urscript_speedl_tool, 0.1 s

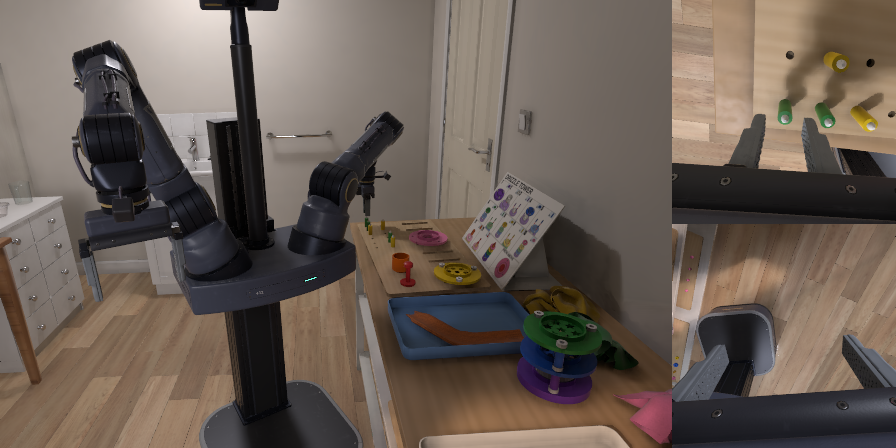R -315 310 616, 0 100 0, -87 0 -50, 110. L 112 571 1728, 0 100 1, 11 1 -99, 35. Base. Camera 1410, -1 34 94, 100 3 0

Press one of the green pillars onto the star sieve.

speedl(in_tool([0.000, 0.000, 0.000, 0.00, 0.00, 0.00]), a=5) # right
rq_move(0) # right
speedl(in_tool([0.005, -0.001, 0.100, 0.00, 0.00, 0.00]), a=5) # left
rq_move(175) # left
set_base([0.000, 0.000, 0.00])
